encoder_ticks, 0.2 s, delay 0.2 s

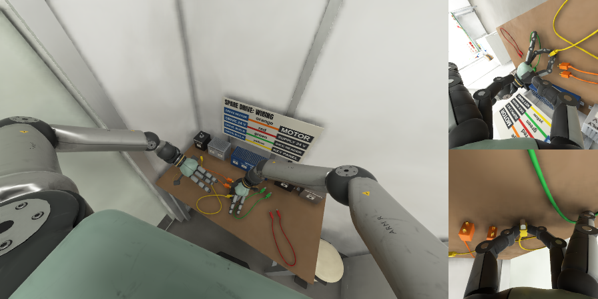R joints 71 -1 -126 61 -31 19 -45, 465 113 19, -21 42 -88, -90 -43 0, 7, tips 0 -13 144, 23 95 136, 0 12 146, -23 95 136. L joints 76 72 -112 107 -27 33 6, 418 211 200, -1 -82 -58, 50 49 -71, 30, tips 0 25 145, 23 -102 129, 0 -23 147, -23 -101 131. Torso joints 911. Base. Camera 128 30 814, 61 23 -76, 35 -94 0
2860,2034,620,2744,1692,2267,1541,7,0,-13,144,23,95,136,0,12,146,-23,95,136,2911,2873,769,3262,1743,2424,2112,30,0,25,145,23,-102,129,0,-23,147,-23,-101,131,911,0,0,2048

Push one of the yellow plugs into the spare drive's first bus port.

2895,2059,639,2807,1674,2251,1559,0,0,11,131,23,87,141,0,-25,121,-23,87,141,2910,2873,769,3262,1743,2424,2112,30,0,25,145,23,-103,129,0,-23,147,-23,-103,128,911,0,0,2048
